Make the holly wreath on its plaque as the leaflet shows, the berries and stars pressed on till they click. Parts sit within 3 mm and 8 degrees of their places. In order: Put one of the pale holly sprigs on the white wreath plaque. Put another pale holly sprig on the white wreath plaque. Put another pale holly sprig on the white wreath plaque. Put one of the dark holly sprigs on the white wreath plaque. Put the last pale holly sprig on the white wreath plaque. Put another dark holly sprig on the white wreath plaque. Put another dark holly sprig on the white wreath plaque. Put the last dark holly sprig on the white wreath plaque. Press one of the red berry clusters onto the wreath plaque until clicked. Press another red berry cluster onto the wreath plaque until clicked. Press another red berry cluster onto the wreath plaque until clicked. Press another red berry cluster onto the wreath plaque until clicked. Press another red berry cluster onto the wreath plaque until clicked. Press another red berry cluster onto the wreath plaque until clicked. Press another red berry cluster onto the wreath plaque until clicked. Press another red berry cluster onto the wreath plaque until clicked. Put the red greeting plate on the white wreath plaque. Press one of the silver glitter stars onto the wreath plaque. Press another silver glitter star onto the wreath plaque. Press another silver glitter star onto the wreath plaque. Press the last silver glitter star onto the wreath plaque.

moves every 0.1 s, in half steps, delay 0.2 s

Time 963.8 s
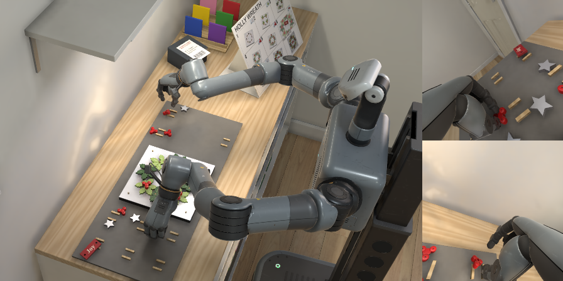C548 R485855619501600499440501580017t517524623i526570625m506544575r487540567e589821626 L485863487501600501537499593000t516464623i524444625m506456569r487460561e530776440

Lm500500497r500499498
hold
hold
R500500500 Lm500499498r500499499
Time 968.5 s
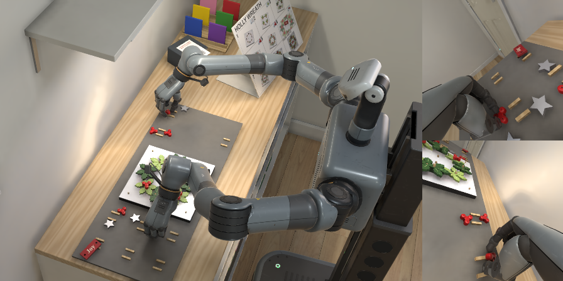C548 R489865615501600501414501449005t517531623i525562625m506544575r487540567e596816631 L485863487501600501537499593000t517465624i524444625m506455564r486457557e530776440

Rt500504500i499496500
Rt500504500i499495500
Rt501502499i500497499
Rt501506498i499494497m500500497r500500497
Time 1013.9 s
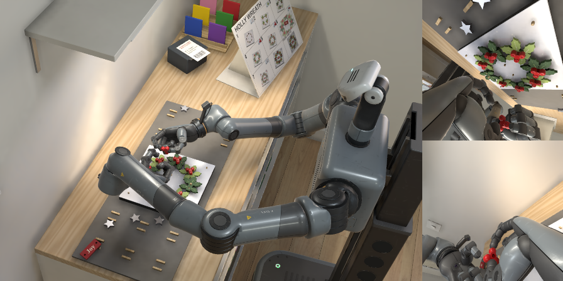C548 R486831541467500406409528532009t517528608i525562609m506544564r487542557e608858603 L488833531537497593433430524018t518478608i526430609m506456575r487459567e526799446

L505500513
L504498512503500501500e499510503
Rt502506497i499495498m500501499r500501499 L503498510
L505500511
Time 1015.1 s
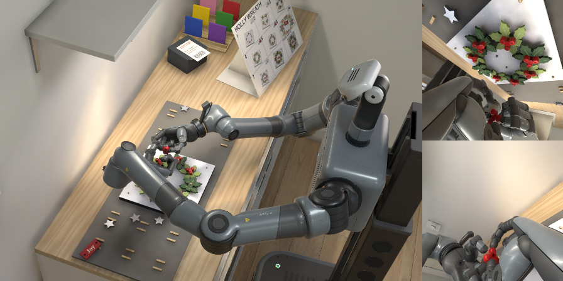C548 R486831541467500406409528532009t517528608i525563609m506545563r486543556e608859603 L490833538538494592434428522018t518478608i526430609m506456575r487459567e526802448

hold
hold
hold
Lt500499499i500501500
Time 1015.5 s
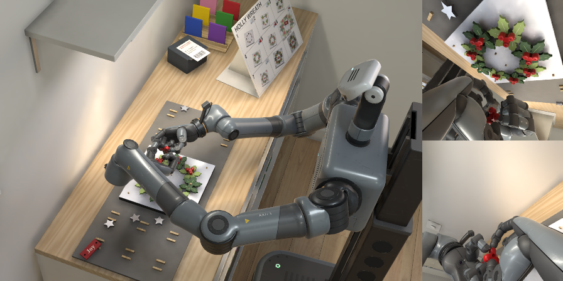C548 R486831541467500406409528532009t517528608i525563609m506545563r486543556e608859603 L491833540538494592434428523018t518478608i526430609m506456575r487459567e526803448

Lt500495499i500505500
Lt500495500
Li500505500
Li500505500
Lt500503500i500505500
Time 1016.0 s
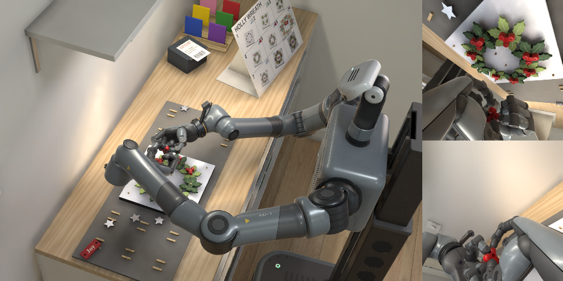C548 R486831541467500406409528532009t517528608i525563609m506545563r486543556e608859603 L491833540538494592434428523013t518474608i526434609m506456575r487459567e526803448

Li500505500
Lt500500499i500501499
Lt500496499i500502498m500500498r500500498
Lt500495499i500502498m500500497r500500497
Lt500495499i499504499
Lm500500497r500500497
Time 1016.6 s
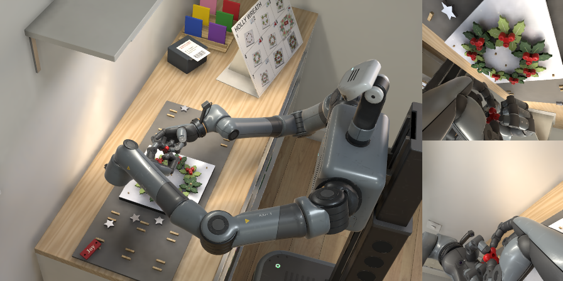C548 R486831541467500406409528532009t517528607i525563609m506545563r486543556e608859603 L491833540538494592434428523011t517475607i525438609m506456575r487459566e526803448

L500500500i500505499m500500497r500500497
Lt501498499i500504498m500500497
Lm500500497r500500497
Rt502505498 Li500503498m500500497r500499498
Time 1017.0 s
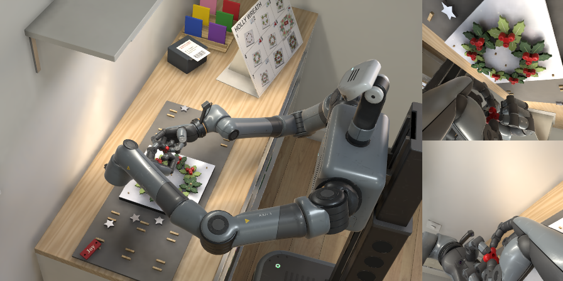C548 R486831541467500406409528532009t517528607i525563609m506545563r486543556e608859603 L491833540538494592434428523009t517473608i525438609m506456570r487459562e526803448

Rt501502499i500498499
Rt500499500i500501500 Lm500500499
hold
Rt500498500i500502500
Rt500497500i500502500
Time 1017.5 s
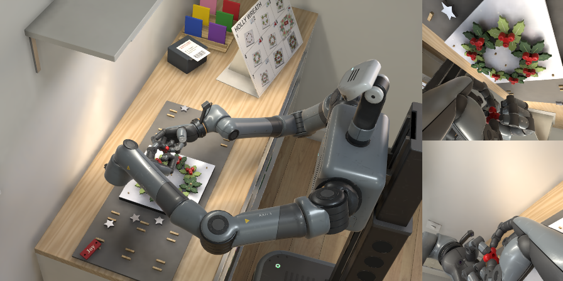C548 R486831541467500406409528532010t517528608i525563609m506545563r486543556e608859603 L491833540538494592434428523009t518472608i525438609m506456567r487459560e526803448

Rt500495501i500504500
Rt501494500i501505500m500499505r500498504
Rt501497500m500498507r500497506
Rm500499508r500498507
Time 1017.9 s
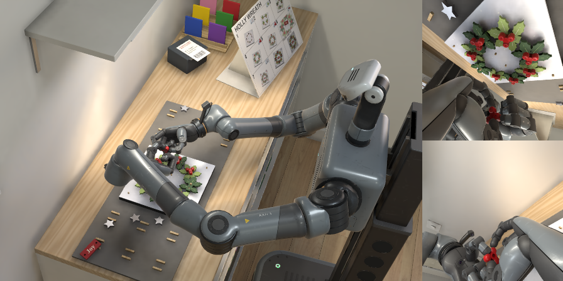C548 R486831541467500406409528532014t517525608i526566609m506545563r486543556e608859603 L491833540538494592434428523009t518472608i525438609m506456567r487458559e526803448

Rt500501500m500500506r500499506
R502500504m500501505r500500505
R505500511m500500503
R509500522m500500502
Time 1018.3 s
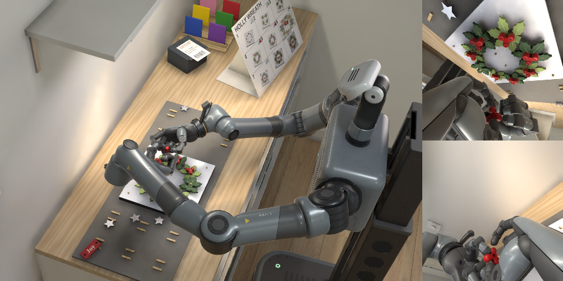C548 R486831541467500406409528532019t517522608i526570609m506544572r487540564e608859604 L491833540538494592434428523009t518472608i525438609m506456567r487458559e526803448

R513502534
R515502542
R516502548
R517500550
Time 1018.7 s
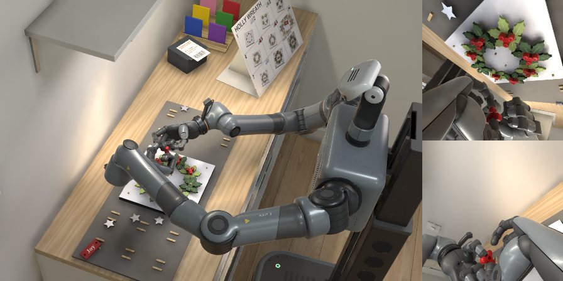C548 R488831547467500406409528532018t517522608i526570609m506544575r487540567e612856609 L491833540538494592434428523009t518472608i525438609m506456567r487458559e526803448

R516500545
R514500536
R508500525
R505498513
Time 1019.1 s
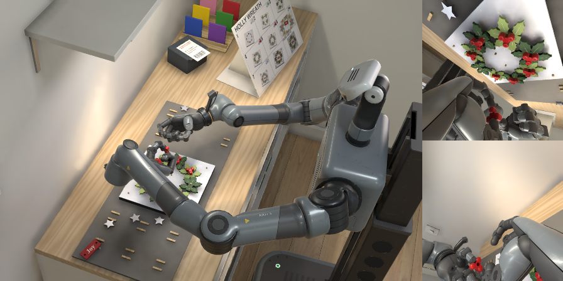C548 R492831557467500406409528532018t517522608i526570609m506544575r487540567e617852616 L491833540538494592434428523009t518472608i525438609m506456567r487458559e526803448

hold
R500500500
hold
hold
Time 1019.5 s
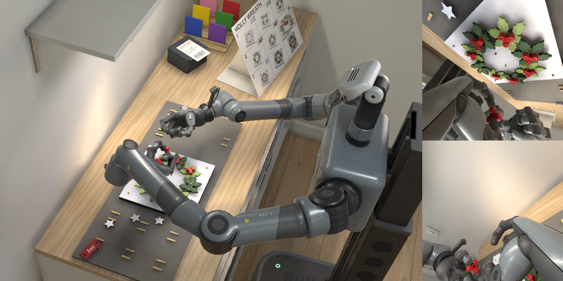C548 R493831559467500406409528532018t517522608i526570609m506544575r487540567e618851617 L491833540538494592434428523009t518472608i525438609m506456567r487458559e526803448

R501500502502500499500 L500500500501502502500
R502502504504500500500 L499500498500504504500
R505500511511498499500 L495500496500512513500
R507500519520494499500 L492502493501522524500
R508500529530490498500e497442551 L488502490501536538500
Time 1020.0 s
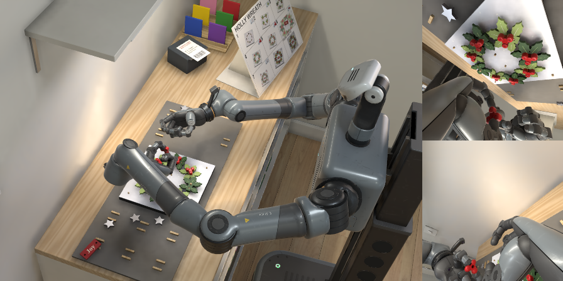C548 R493832560468504405409527532018t517522608i526570609m506544575r487540567e618850619 L490833539542496591439425525009t518472608i525438609m506456567r487458559e526803450

R511500535541488497500 L482502487500546552500t500499499i500504499
R514500540547488496500 L483504484501552560500t500498499
R516500544552486496500 L486504482501556564500t500497498i500505498m500500499r500500499
R516500544554486495500 L487502480502558566500i499506498m500499498r500499498
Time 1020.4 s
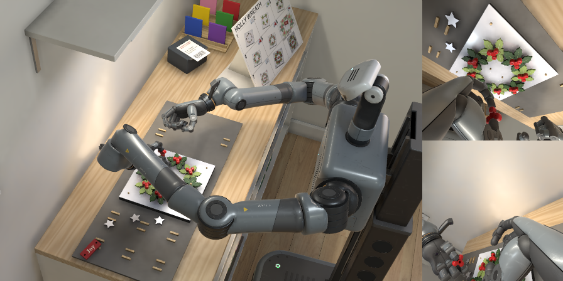C548 R495833566474527407407521532018t517522608i526570609m506544575r487540567e618840627 L487834536564511576472411537009t518472608i525438609m506456567r487458559e525799457

R515500542552486496500 L487502480502558566500t501496498
R514500540552486496500 L489502479501558567500t501496498i500507497m500499498r500499498e503468467
R514500540554486495500 L492502479501558567500m500500498
R513502538554486495500 L494502480501556564500
